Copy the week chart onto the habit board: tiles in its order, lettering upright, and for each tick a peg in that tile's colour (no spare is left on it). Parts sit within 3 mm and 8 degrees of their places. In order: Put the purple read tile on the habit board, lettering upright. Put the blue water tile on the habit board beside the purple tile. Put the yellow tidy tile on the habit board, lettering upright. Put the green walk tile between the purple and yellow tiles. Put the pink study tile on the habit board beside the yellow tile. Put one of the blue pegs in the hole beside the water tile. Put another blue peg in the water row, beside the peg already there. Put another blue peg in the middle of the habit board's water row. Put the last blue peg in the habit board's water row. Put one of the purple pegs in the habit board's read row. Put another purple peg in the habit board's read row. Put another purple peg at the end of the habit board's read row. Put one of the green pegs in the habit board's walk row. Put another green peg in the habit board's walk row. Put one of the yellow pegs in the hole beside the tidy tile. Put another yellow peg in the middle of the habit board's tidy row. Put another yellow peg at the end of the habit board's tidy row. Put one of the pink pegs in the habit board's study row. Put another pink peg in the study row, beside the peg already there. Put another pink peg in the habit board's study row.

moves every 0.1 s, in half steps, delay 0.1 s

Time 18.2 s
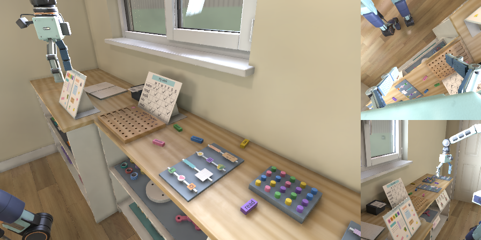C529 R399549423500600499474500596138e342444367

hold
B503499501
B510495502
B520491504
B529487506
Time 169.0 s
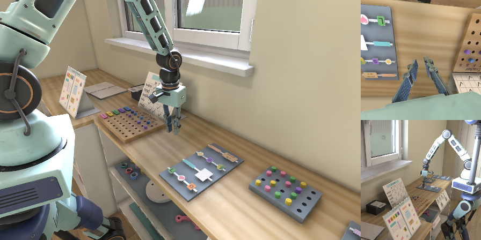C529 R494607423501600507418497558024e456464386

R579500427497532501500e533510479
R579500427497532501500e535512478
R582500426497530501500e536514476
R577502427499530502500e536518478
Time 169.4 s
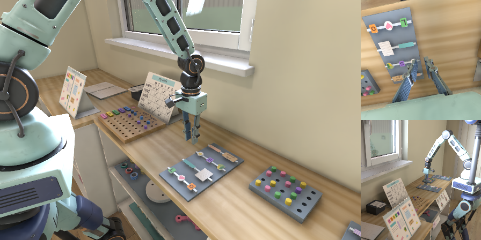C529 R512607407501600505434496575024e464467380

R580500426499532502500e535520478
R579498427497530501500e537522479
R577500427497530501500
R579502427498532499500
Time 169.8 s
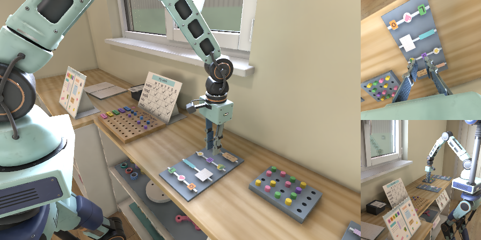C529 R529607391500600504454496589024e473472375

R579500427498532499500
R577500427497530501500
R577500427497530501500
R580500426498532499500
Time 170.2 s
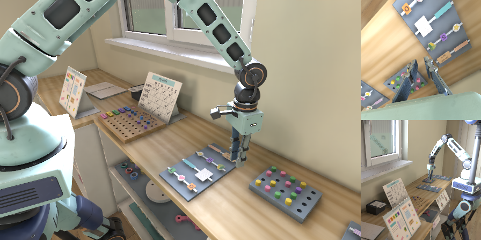C529 R546607374500600502476497597024e482480370

R578500429498530499500
R576500430498530499500
R565508441498528499500
R545522456498524499500
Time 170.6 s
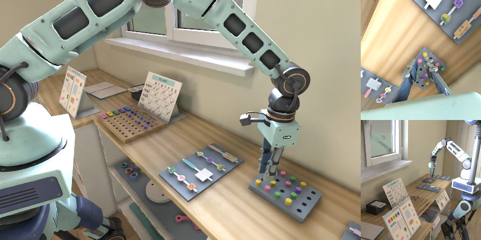C529 R563607359499600501499499600024e490491364

R525528478499516497500
R510524491499508497500
R503514499499504497500
hold
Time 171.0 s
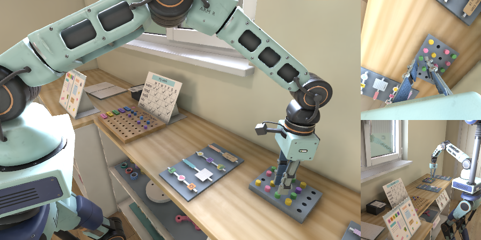C529 R568612354500600500510500600024e493496363

hold
hold
hold
hold
R500512500
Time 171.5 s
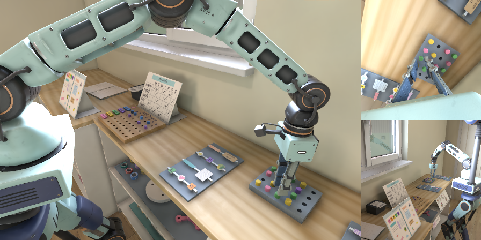C529 R568612354501600500510500599024e493496363

R498524499
R498528499
R500522500
R501518503
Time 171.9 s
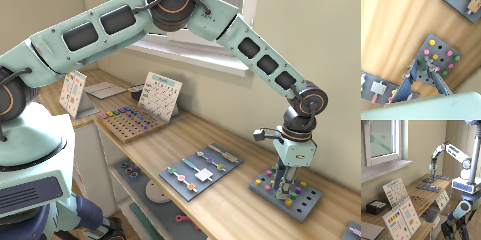C529 R567617354500600500510500599024e494499363

R499518502
R500512500
hold
hold
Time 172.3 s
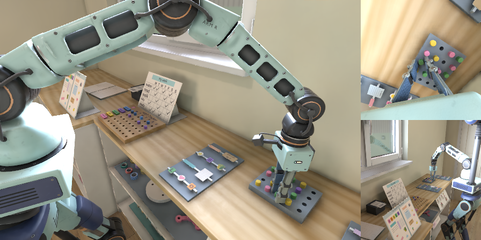C529 R568620354500600500510500599024e495500363

R500502500500500500485
hold
hold
hold
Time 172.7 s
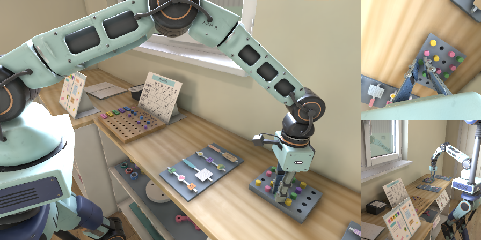C529 R568620354500600500510500599015e495500363

hold
hold
R499498502
R499490502
R500478500
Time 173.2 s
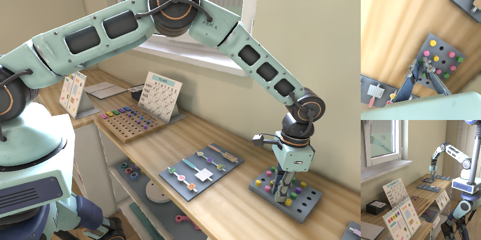C529 R568619355500600500510500599015e495499363

R501466498
R500460500
R500464500499500502500
R500474500
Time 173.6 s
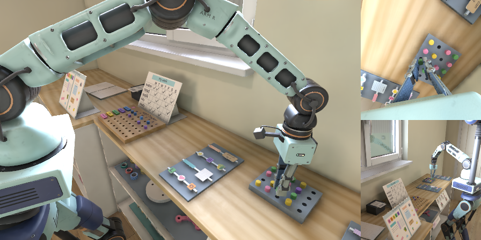C529 R568612355501600500510500599015e493495363

R501486498
hold
R500500500
hold
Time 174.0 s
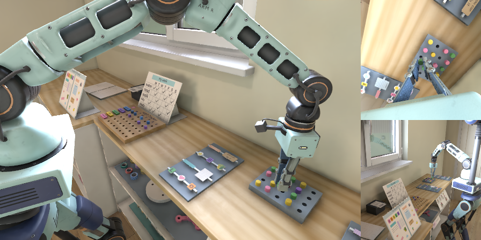C529 R567609354500600500510500599015e492494363

R497500501500498500500
R486496512500496500500
R472492525500492500500
R452490545500484500500
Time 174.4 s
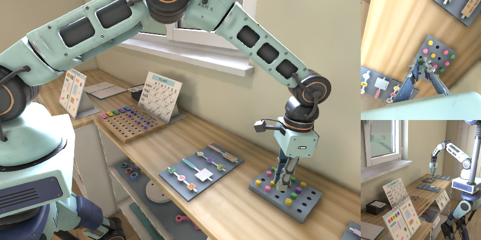C529 R566609356500600500508500600015e491491364

R435490559500478500500
R423490567500476500500e454448541
R420494570499474502500
R419498572499474502500
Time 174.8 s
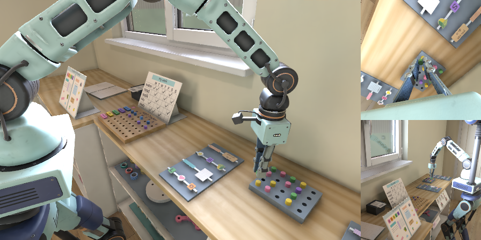C529 R551607369501600500491500600015e481480372

R422500571499474502500
R419500572499474502500
R419500572499476502500
R420500570499476502500
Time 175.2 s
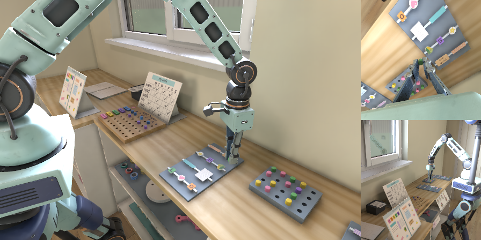C529 R533607385500600500472500596015e471472379

R419500572501474503500
R421500573500474500500
R422500571500474500500
R419500572501474503500
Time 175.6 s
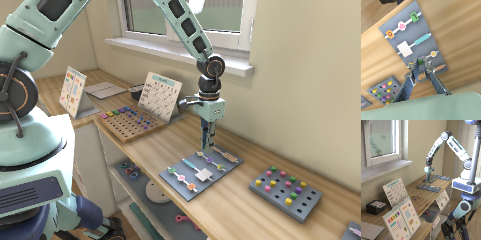C529 R516607401501600500454501589015e462468385

R420500570501476503500
R420500570500476500500
R419500572500474500500
R419500572500474500500
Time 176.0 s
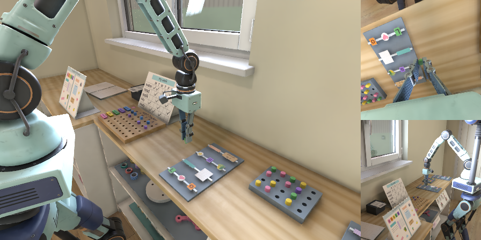C529 R498607417500600500438500578015e453465391

R421500573501474503500
R420500570501474503500
R420500570500476500500
R420500570500476500500
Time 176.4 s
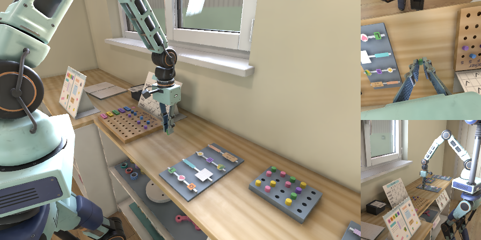C529 R481607432500600500423500564015e444465397

R420500570502474501500e453506532
R420500570502474501500e454508530
R420500570500474500500e459510528
R421500573500474500500
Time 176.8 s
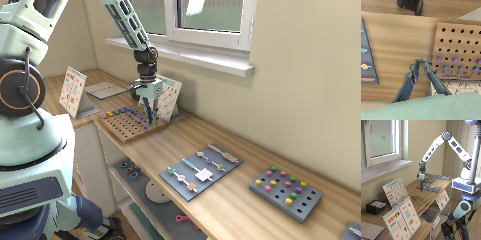C529 R463607448500600500412500548015e434467404

R419500572502476501500
R419500572502476501500
R420500570502474501500
R422500569502474501500
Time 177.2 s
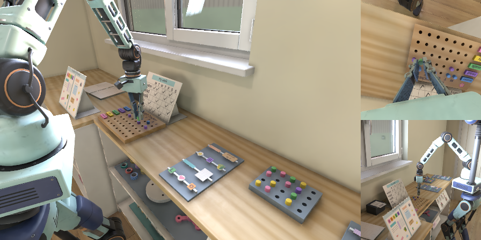C529 R445607464500600500405500530015e425471410

R427502564500476500500
R441512551500480500500
R461524535502482501500
R482526516502488501500
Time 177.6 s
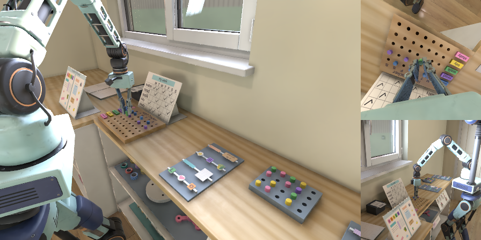C529 R431609477500600499401500513015e420477416

R496520505
R500510500
hold
hold
